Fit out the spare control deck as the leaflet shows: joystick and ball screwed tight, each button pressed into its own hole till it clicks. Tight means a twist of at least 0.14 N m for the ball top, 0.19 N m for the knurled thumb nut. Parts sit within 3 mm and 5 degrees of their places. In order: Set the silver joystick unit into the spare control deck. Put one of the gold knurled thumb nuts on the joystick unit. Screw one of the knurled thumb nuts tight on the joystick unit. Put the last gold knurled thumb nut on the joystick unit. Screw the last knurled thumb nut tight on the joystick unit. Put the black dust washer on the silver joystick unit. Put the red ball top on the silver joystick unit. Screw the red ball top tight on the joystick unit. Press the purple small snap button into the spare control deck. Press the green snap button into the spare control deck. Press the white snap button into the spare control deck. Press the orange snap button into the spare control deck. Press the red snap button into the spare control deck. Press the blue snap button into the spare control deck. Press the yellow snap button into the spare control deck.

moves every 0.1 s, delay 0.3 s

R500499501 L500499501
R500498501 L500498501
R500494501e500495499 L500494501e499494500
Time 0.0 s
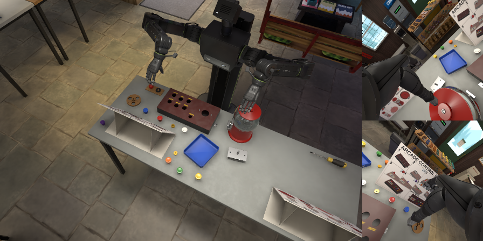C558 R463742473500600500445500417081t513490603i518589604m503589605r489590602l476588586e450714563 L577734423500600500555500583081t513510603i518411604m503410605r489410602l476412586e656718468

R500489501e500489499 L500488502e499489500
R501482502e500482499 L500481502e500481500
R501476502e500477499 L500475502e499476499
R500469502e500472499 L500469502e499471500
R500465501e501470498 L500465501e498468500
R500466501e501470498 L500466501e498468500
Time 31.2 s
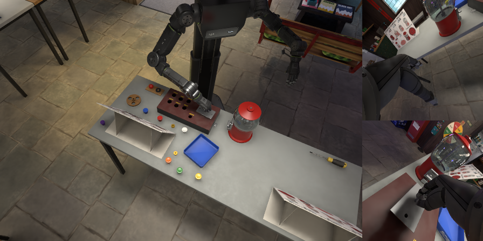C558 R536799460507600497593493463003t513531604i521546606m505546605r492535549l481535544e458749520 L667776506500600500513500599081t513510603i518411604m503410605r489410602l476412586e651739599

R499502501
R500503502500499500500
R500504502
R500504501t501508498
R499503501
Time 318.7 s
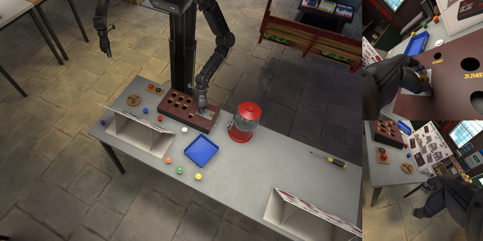C558 R373771559500600500521500402050t513508604i520571606m505571605r492534556l482533550e372711653 L526806464499600499487501599026t515480604i520443605m506440606r492466550l482466545e565735547

L501500501500541499500t501486496i499505498m500505498l500500498
L501500500500559500500t501486496i499505499m500505499l501500498
L500500501500565500500i500505499r500500498l501500498
L500500501500560501500r500500498
L501499500500552501500r500500498l500500498
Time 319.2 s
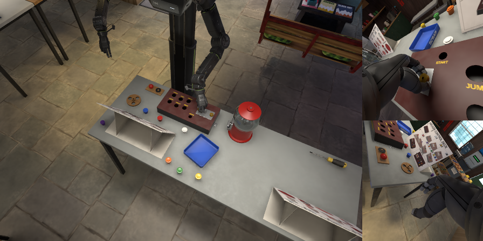C558 R373771559500600500521500402050t513508604i520571606m505571605r492534556l482533550e372711653 L526806465501600498482502598019t514477604i519446604m505445604r492466552l482467547e559740550

L501499501501546501500r499500498l500500498
L503499500500539501500i499503499m500505498r499500498
L507498498500532500500l500499499
L509498496499526500500t502487497i500502500m500506498r500499499
L508498495499523500500r500499499
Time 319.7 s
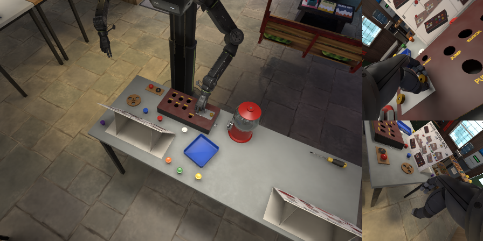C558 R374771559500600500521500402050t513508604i520571606m505571605r492534556l482533550e372711653 L524806466499600499554501584016t512476604i519450604m505444604r492466549l482467544e574721535

L505498496499524500500t497490497m500507498r500499499l500499499
L504498497499525501500t494491497i499504499r500499499
L503498497499534501500t492491497
L503498497499547501500t495492498m500506498
L502498497499543501500t496496499i500502499m500503499
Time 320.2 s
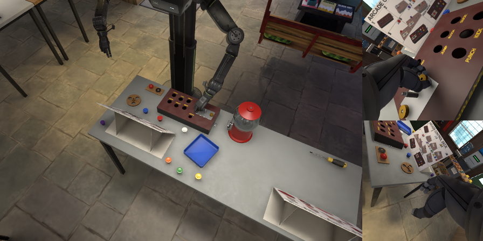C558 R373771559500600500521500402050t513508604i520571606m505571605r492534556l482533550e372711653 L526806466500600500580500560013t519473604i520449604m505445605r492465548l482465543e573713526

L502498497499527502500t500501500i500501500m500501500
L501499497500497501500i500499500m500499500
L502499497500468500500t499502500i500499500m500498500
L502499498500457500500t498502500i500498500m500497500
L501498500499460501500t497502500i499499500m500497500
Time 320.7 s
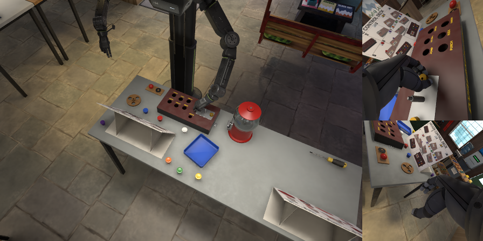C558 R373771559500600500521500402050t513508604i520571606m505571605r492534556l482533550e372711653 L526806465499600500598501519015t521474604i520448605m506444605r492465547l482465543e567719525

L500499501498468502500t497502500i499500499m500497500
L500499500499473501500m500500499
L500499501499476501500t500501500m500501500
L499499502500478501500t501500500
L497499503500475502500t501499500
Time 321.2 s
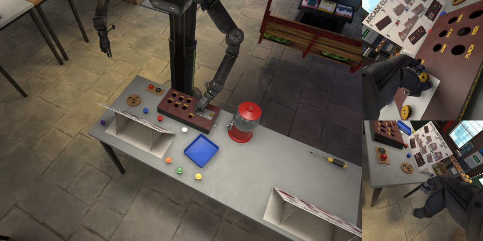C558 R373771559500600500521500402050t513508604i520571606m505571605r492534556l482533550e372711653 L527806465500600499580501560023t519478604i520444605m506440605r492465547l482465543e573715527

L496499503500468502500
L499498501499459501500t500499500e494550551
L504498498498449499500
L509499497498440498500t499500500i500499500r500501501l500500501
L510499498499432498500t497502500i500498501m500499500r500501504l500501503
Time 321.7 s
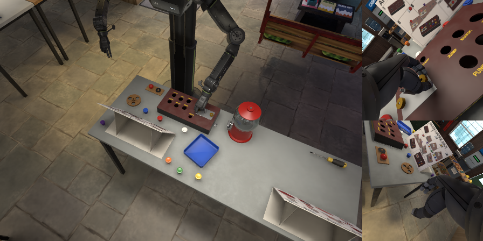C558 R374771559500600500521500402050t513508604i520571606m505571605r492534556l482533550e372711653 L524806466498600500556501583022t519477604i520444604m506442605r492465547l482465543e575715529

L509500500499428498500t495503500i500497501r500501503l501502503
L506500501499439499500t495501501i500500501m500501501r500501507l501502506
L503500503499462499500t497496500i500501500m500502500r500500505
L502500502499494499500t499490498i500503499m499504499r500499501l500500501
L502500502500526499500t500486496i499505498m499506497r500500497l500500498
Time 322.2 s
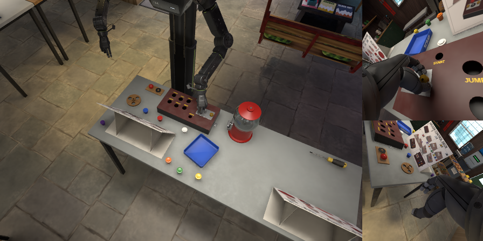C558 R373771559500600500521500402050t513508604i520571606m505571605r492534556l482533550e372711653 L525806464499600499480501598025t516480604i520442605m506441605r492466551l482467546e563737548

L502500501500549499500t500487496r500500498e548469485
L501500500500563500500t500486496i499505499m500505498r500500498l501500498
L502500501500564500500m500505499r500500498l501499498
L503499500500557501500i500503500
L503499500500549501500t498488497i500501500r500500498l500500498
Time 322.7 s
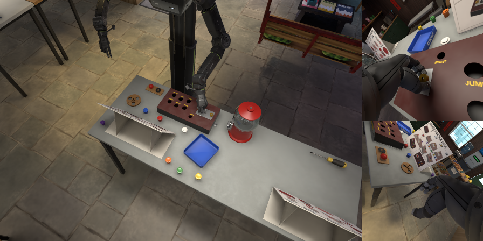C558 R373771559500600500521500402050t513508604i520571606m505571605r492534556l482533550e372711653 L525806465501600498489502599018t515476604i519446604m505445604r492466552l482467547e560739550

L503499500500543501500r500500498l500500498
L506499499500536500500i500501500r500500498e504452452
L510499497500530500500r500499498l500499499e499468467
L510498495499526499500e496491486
L508498495499525500500t496492497m500505498
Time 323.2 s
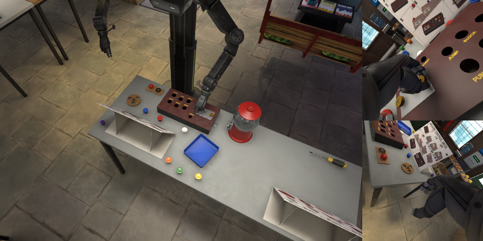C558 R374771559500600500521500402050t513508604i520571606m505571605r492534556l482533550e372711653 L524806466499600499558501582015t513474604i519448604m505445604r492466549l483467544e574720534

L505498496499525501500t493493497i500501499m500507497r499499499l500499500
L505498496499531501500t490493498i500502499
L504499496499544501500m500507498
L503498496499546502500t494496499i500501500m500504499
Lt500499499i499500500m500501500
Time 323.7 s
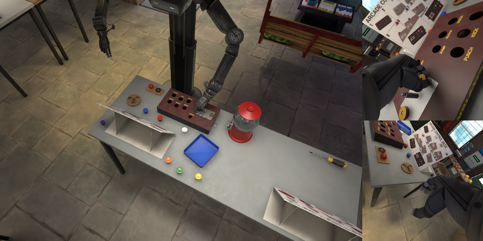C558 R373771559500600500521500402050t513508604i520571606m505571605r492534556l482533550e372711653 L526806466500600500583500556013t520471603i519448604m505444604r492465547l482465543e573715527

L502499496499507502500t500500499m499500500r501500500
L502499497500476501500t499501500i500499500m500499500
L502499498500459500500t497502500i500499500m500498500e525484509
L502499499499458500500t497502500i500499500m500497500
L501499500499466501500t497501500m500497500
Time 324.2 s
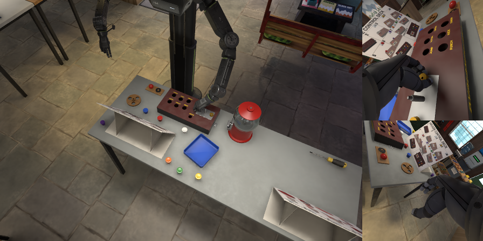C558 R373771559500600500521500402050t513508604i520571606m505571605r492534556l482533550e372711653 L526806465499600500598501521015t523473603i519446604m505444605r492465547l482465543e566720525

L500499500499472501500t497500500i499501499
L500499500499476501500m500501500
L500499501500478501500
L498499502500478502500
L496499503500473502500i500502500
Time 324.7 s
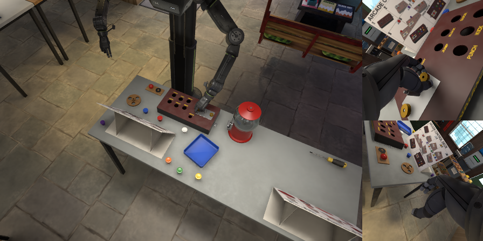C558 R373771559500600500521500402050t513508604i520571606m505571605r492534556l482533550e372711653 L527806465500600499577500564022t520476603i520443604m505440605r492465547l482465543e573714527

L498499501499464501500t499497499
L502498499499456500500i500501500
L506498497498446499500t501498500
L507498498498437499500t501500500i500499500
L507499499499431498500t501500500
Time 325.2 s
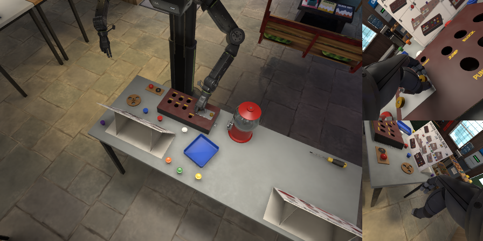C558 R374771559500600500521500402050t513508604i520571606m505571605r492534556l482533550e372711653 L524806465498600500551501586019t518475603i519445604m505442604r492465547l482465543e575717531

L507499501499430498500t501500500
L505499502499446498500
L503500503499466499500
Lt500498500
hold
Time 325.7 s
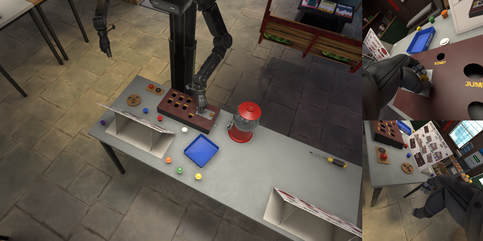C558 R373771559500600500521500402050t513508604i520571606m505571605r492534556l482533550e372711653 L525806464500600499474501597021t520477603i519444604m505442605r492465547l482465543e561738547

Lt500498500
hold
Lt492503501i501498501m500501501r499502508l500502507
L501500500501502500500t492501500i501497501m500500501
L501500500500507500500t494496499i500500501m500502499r499501505l500501504
